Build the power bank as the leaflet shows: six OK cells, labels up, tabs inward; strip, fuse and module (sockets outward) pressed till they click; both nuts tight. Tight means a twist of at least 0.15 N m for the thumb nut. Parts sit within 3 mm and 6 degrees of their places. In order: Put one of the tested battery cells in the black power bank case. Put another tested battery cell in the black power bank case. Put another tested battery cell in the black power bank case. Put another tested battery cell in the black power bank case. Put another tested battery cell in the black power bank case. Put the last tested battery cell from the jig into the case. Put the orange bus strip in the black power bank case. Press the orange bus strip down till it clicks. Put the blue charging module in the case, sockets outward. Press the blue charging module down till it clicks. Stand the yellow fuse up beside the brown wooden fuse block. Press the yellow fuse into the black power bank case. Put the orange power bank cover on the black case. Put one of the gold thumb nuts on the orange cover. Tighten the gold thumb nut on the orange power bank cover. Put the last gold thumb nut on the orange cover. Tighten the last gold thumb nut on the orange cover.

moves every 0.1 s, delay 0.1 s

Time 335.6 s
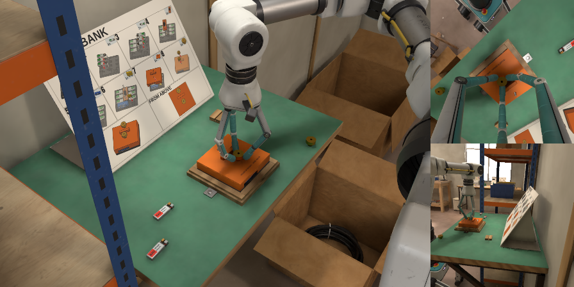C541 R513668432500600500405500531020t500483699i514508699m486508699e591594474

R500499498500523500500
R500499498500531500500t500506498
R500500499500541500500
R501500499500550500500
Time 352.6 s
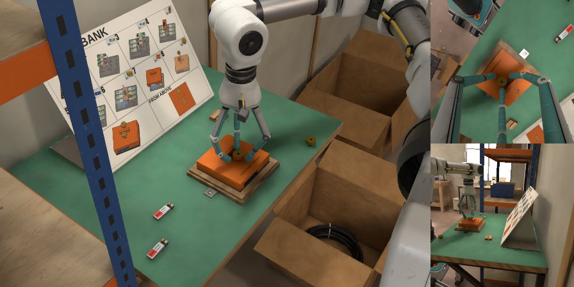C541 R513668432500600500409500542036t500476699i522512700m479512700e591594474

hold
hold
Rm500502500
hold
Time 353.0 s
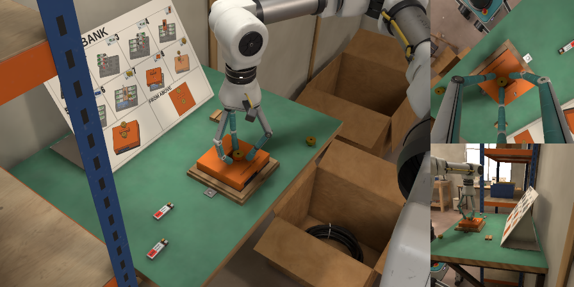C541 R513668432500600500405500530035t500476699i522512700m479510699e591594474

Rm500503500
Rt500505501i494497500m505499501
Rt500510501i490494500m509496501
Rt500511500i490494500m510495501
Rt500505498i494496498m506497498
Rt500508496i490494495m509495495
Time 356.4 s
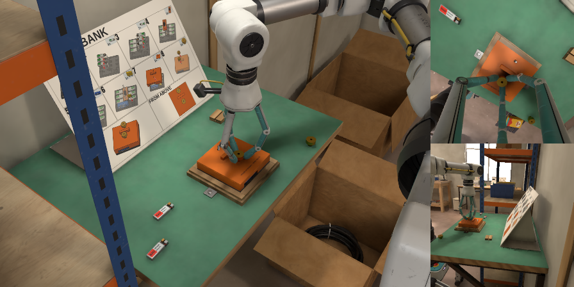C541 R513669432500600500561500579019t500484699i512509699m486508699e591592474

R500499498500559500500
R500499498500560500500t500506498e501497499
R499498498500560500500t500508498i489496496m508489496
R499498498500559500500t500509498i487496496m508487496
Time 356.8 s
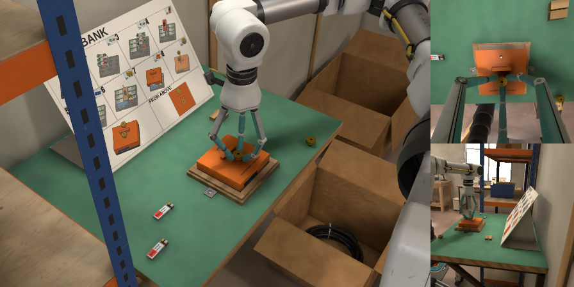C541 R513669432500600500593500536019t500483699i513508699m487509699e591592474

R499498498500551500500t500510497i486496495
R499498499500541500500m507485495
R500498499501527500500i485497495m507484495
R500498499i485498495m506483495
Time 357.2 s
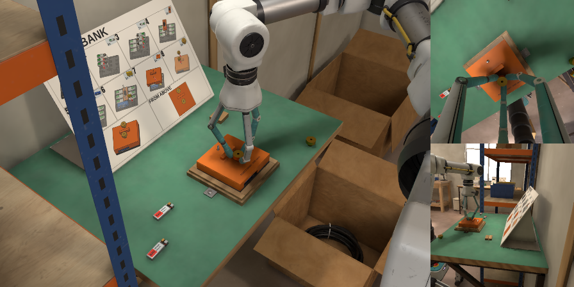C541 R513669432500600500597500476019t500484699i514507699m489510698e591591473

hold
R500498499500502500500
Ri485499495
hold
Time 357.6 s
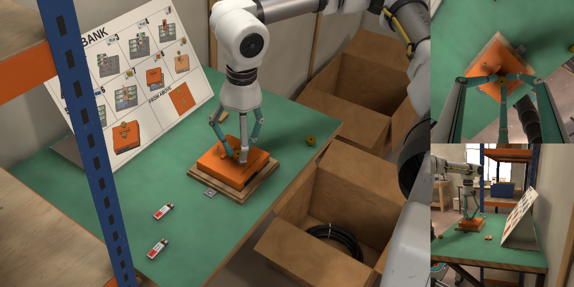C541 R513669432500600500592500460019t500483699i514506699m489511698e591591473

R500499499500501500500t500513496i481498494m507480494
R500499499500503500500t500520493i472492489m515474490
R500499499500506500500t500521492i471491488m516473488
R500499499500510500500m516472488
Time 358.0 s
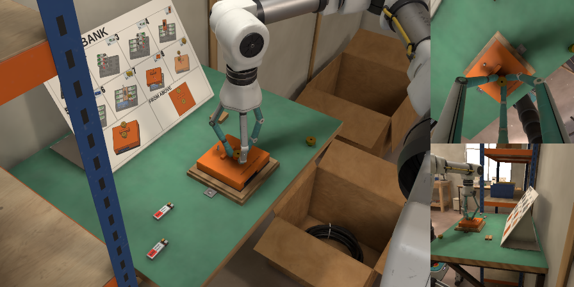C541 R513669432500600500592500460018t500484699i513507699m489510698e591591473

R500499499500513500500
R500499499500515500500e504497500
R500499499500515500500
Ri471492489m515471488
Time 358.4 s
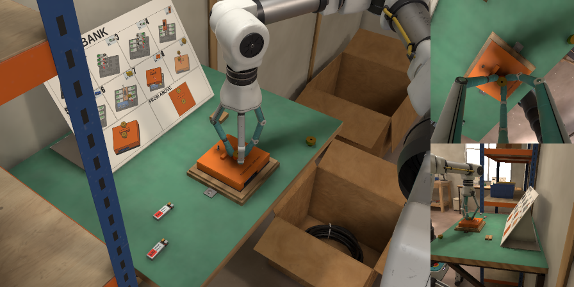C541 R513669432500600500586500450018t500484699i513507698m489510698e591591473

R500499499500507500500
Rt501520493m515470488
hold
hold
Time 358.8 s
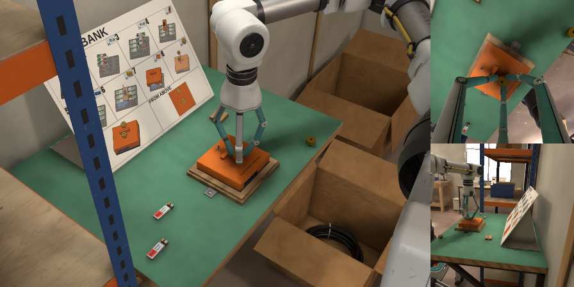C541 R513669432500600499582500442018t500484699i513507698m489510698e591590473

hold
Rt500510497i485496495m510488495
Rt500499500i500500501m500500501
Ri501500500m499500500
Rt500498500i501501500m498499500
Rt500498500i501501499m498499499
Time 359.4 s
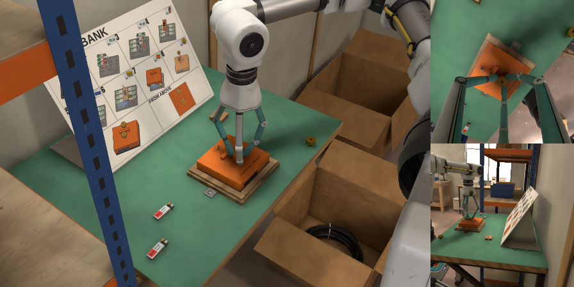C541 R513669432500600499581500442021t500483699i515507699m489512699e591590473

Rt500497500i501502499m497499499
Rt500493501i505504500m493501500
Rt500491501m492501501
Rt500490501m495500501
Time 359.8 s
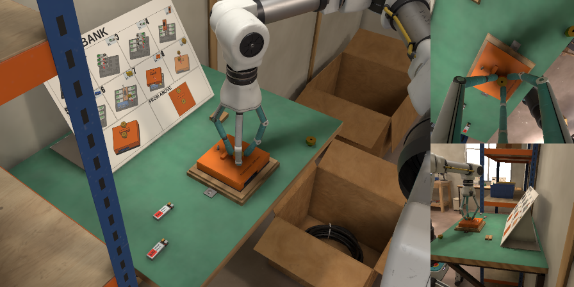C541 R513669432500600499581500441028t500481698i519511699m483512698e591590473

Rt500490502
R499498499t500489502
R499497499t500489502
R498494500t500488502
R498492500t500488503
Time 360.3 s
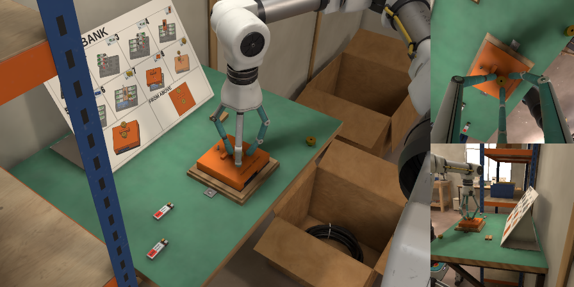C541 R514668431500600499581499441034t500477698i521512699m479512699e592590473

R498489500t500489503
R499488500m499500500
R500488499t500506499
Rt500509498
